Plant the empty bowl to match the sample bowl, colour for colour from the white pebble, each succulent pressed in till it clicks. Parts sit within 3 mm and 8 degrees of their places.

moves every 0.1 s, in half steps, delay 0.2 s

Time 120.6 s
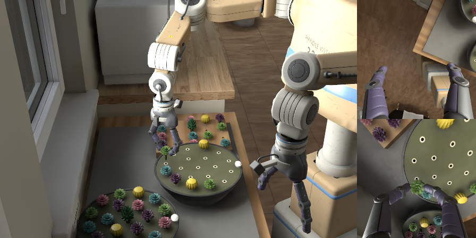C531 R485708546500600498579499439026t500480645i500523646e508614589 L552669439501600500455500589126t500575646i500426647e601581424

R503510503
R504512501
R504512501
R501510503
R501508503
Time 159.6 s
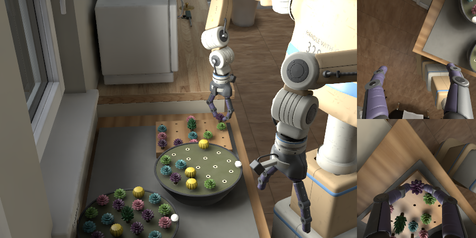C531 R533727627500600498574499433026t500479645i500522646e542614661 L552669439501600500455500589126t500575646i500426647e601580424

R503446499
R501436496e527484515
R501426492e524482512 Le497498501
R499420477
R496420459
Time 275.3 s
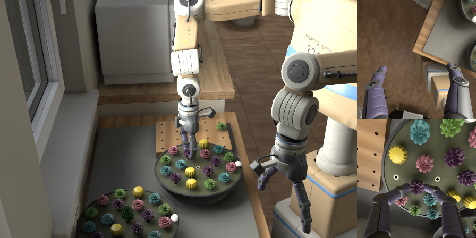C531 R504715552498600498531498405026t500478645i500521646e507617597 L552669439501600500455500589126t500575646i500426647e601580424

hold
hold
Rt500524490i500463481
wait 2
Rt500513496i500480493
Rt500501500i500499500
Rt500498500i500502500
Rt500496500i500504500
Rt500494500i500506500
Rt500494500i500506500
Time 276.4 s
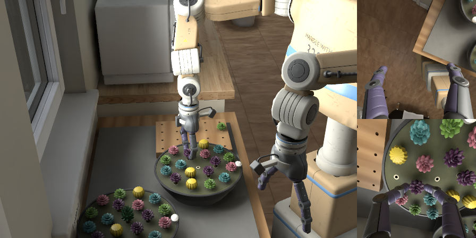C531 R504715552498600498531499405033t500475646i500525647e507616597 L552669439501600500455500589126t500575646i500426647e601580424

Rt500497500i500504500
Rt500499500i500501500
hold
hold
R502484501
R503468503
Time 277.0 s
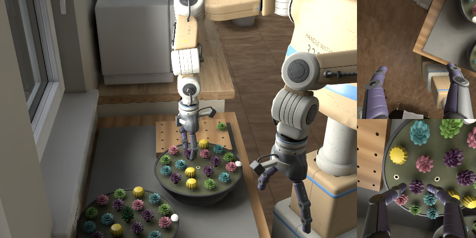C531 R504715552498600498531499405043t500470646i500529647e507616597 L552669439501600500455500589126t500575646i500426647e601580424

R506454508
R510450516500498500500
R523466539501494498500
R534484564501488498500e502486553
R540494578500484500500e508490568
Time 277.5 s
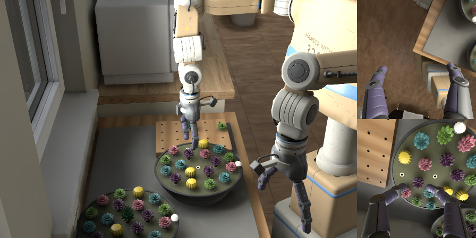C531 R506705556498600498532498405043t500470646i500529647e507610603 L552669439501600500455500589126t500575646i500426647e601580424

R541498581500484500500e511496569
R543498581503482499500
R543498581503480499500
R544498584501478498500
R543498581501478498500
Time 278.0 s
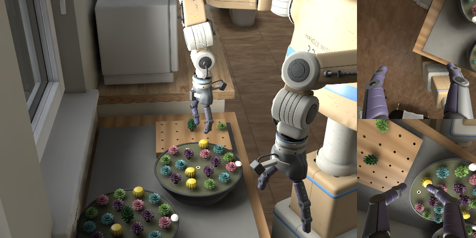C531 R517704579498600498548499412043t500470646i500529647e511609624 L552669439501600500455500589126t500575646i500426647e601580424

R543498583500478500500
R543498583502480501500
R543500581503480499500
R544504577501480498500
R539524567500484500500
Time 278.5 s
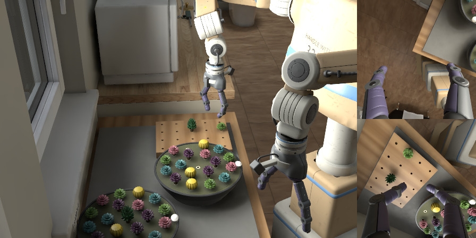C531 R528705602499600498565499424043t500470646i500529647e526611648 L552669440501600500455500589126t500575646i500426647e601580424

R531544554502486501500
R519558533502488501500
R508562513
R503554503500498500500
R504544501
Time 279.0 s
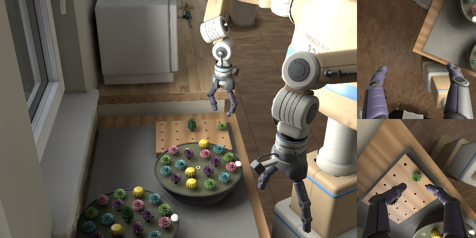C531 R534718614500600498573499432043t500470646i500529647e536615657 L552669440501600500455500589126t500575646i500426647e601580424

R502530501
R503520499499500502500
R503508499
R503500499
hold
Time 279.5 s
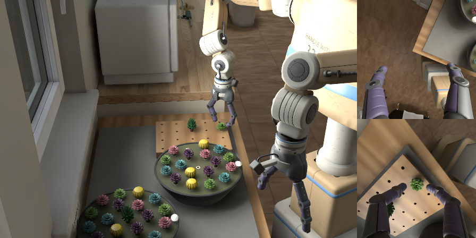C531 R534726614500600498574499433043t500470646i500529647e533618654 L552669440501600500455500589126t500575646i500426647e601580424

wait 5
R503496499
hold
hold
R503498499
hold
R503502499e501508498
R503506499e501510498
R502508501e499508497
R501510498
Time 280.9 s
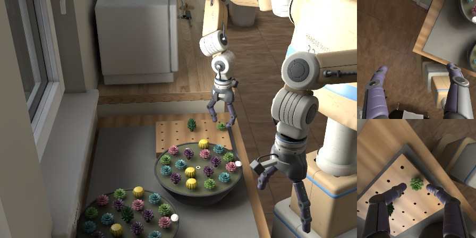C531 R534727614500600498574499432043t500470646i500529647e533619654 L552669439501600500455500589126t500575646i500426647e601580424

R503510499
R504506499
R502502501
hold
hold
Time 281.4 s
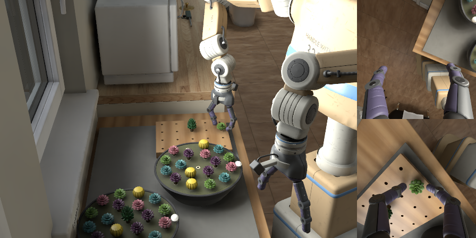C531 R534730614500600498574499433043t500470646i500529647e532621653 L552669439501600500455500589126t500575646i500426647e601580424

R503496499
Rt500505500i500495500
hold
Rt500505500i500495500
Rt500505500i500495500
Rt500504500i500495500
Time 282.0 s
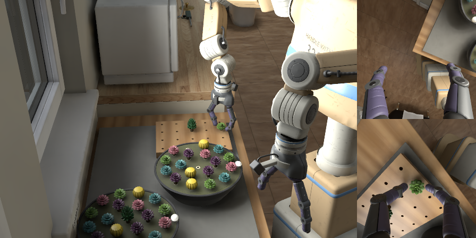C531 R534730614500600498574499432034t500475646i500526647e532621653 L552669439501600500455500589126t500575646i500426647e601580424

Rt500500501i500499500
Rt500509497i500485495
Rt500519492i500472488
Rt500526488i500463481
Ri500464482
Rt500525489i500463482
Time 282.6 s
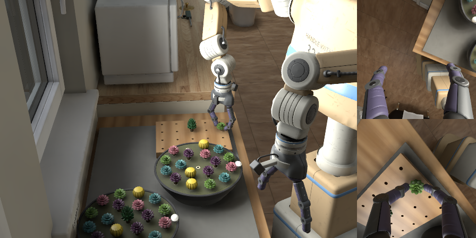C531 R534730614500600498574499432027t500478645i500522646e532621653 L552669440501600500455500589126t500575646i500426647e601580424

hold
hold
R503486499
R502472501
R503458499
R503446499
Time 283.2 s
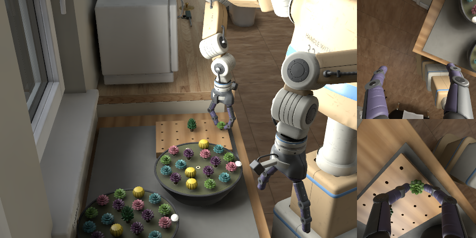C531 R534727614500600498574499432026t500479645i500522646e533619654 L552669439501600500455500589126t500575646i500426647e601580424

R501432496
R499420491
R488418477
R478422464
R465440445
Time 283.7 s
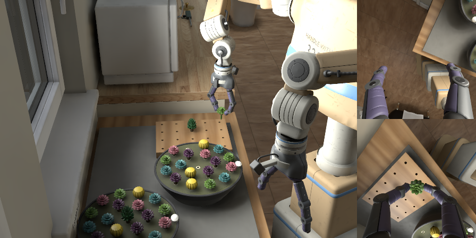C531 R533709611499600497574499432026t500479645i500522646e537614658 L552669440501600500455500589126t500575646i500426647e601580424

R456464429
R452482419e421490420
R453492418e428478412
R451494419e438474411
R450494421e452482415
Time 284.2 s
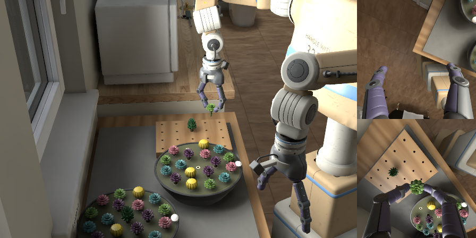C531 R520700593500600498574499432026t500479645i500522646e520611640 L552669439501600500455500589126t500575646i500426647e601580424

R450496421e461492418
R452498421e467498420
R458500430e477500427
R461506437
R476520458
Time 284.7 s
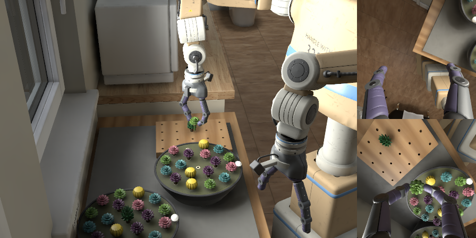C531 R506700571500600498574499432026t500479645i500522646e509608618 L552669439501600500455500589126t500575646i500426647e601580424

R490532480
R499532496
R502520501
R504508501
R504502501
